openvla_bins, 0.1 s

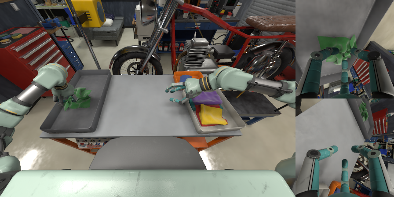R 125 -26 526, -73 22 65, -15 -98 16, 41, tips 0 -29 147, 24 14 147, -25 14 147. L -491 1 611, -39 45 81, -66 47 -58, 36, tips 0 26 147, 22 -13 147, -22 -13 147. Base. Head 0 52. Camera 1491, 0 -61 -79

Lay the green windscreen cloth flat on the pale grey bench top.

128 128 128 128 128 128 74 128 128 128 128 128 128 128 128 128 121 132 134 126 122 127 66 128 128 128 128 128 128 128 128 128 128 128 128 128 128
